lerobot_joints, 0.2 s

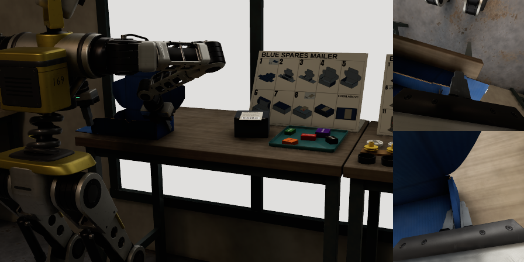R joints 85 31 -116 111 33 -67 101, 486 -104 27, 62 1 -79, 1 -100 0, 9. L joints 86 52 -105 124 72 -67 -104, 371 154 52, 13 -14 -98, -1 99 -14, 0. Torso joints 375. Base. Camera -1204 -1031 541, 87 41 -27, 42 -91 -3
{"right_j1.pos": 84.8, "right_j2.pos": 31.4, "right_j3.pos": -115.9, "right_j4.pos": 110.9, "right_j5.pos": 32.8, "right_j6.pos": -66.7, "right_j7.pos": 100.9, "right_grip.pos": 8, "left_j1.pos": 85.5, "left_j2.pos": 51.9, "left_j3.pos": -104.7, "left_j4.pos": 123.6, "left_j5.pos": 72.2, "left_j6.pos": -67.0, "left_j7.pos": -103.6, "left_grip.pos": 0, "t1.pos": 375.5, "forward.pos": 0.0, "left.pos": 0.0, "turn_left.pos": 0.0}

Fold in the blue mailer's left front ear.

{"right_j1.pos": 84.1, "right_j2.pos": 31.1, "right_j3.pos": -116.1, "right_j4.pos": 110.3, "right_j5.pos": 32.2, "right_j6.pos": -66.4, "right_j7.pos": 101.3, "right_grip.pos": 0, "left_j1.pos": 85.4, "left_j2.pos": 49.9, "left_j3.pos": -105.7, "left_j4.pos": 119.8, "left_j5.pos": 66.9, "left_j6.pos": -64.1, "left_j7.pos": -102.5, "left_grip.pos": 0, "t1.pos": 378.4, "forward.pos": 0.1, "left.pos": 0.1, "turn_left.pos": 0.0}
